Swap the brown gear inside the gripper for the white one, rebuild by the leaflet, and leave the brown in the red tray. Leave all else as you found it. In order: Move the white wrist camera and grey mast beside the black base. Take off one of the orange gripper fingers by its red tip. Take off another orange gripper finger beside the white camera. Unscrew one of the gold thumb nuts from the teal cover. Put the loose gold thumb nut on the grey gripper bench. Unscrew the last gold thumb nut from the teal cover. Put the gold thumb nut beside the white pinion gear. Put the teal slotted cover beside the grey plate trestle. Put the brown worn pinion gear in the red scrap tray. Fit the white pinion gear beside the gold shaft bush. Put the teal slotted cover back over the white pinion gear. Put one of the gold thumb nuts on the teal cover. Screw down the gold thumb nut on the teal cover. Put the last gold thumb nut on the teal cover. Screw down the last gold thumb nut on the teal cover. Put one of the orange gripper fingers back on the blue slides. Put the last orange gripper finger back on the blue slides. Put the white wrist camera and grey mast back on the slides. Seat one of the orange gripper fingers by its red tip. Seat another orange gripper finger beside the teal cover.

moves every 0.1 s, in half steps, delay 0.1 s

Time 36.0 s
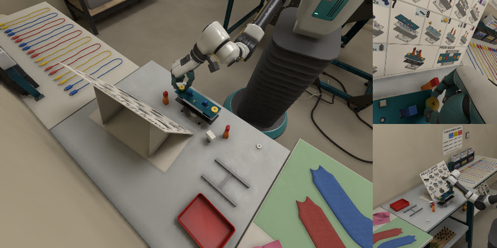C560 R498634371501600500403501477007t517532623i516565625m506544572r491540563l479539557e567628428

R502494500500372500500t499516495i503483495m500500497l501501497
R502496502498374500500m500500497r500500497
R502496502498374500500m500500497l500500498
R502496502498378500500m500500497r499500497l500500498
R502496500498382500500
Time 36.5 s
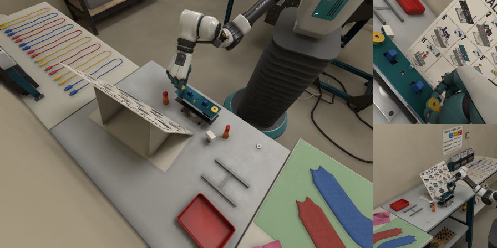C560 R498634371500600501470501405008t517531624i516564625m506544567r491540559l480540554e552624443

R502496500497408497500t499510497i501491497r500500499
R502496500497446497500t500501500i500499500m500500501r501500501l500500501
R502496500498498500500t500498500i500502500m500500502
R502496500500550500500t499497500i500504500
R502496502500588500500i500504500
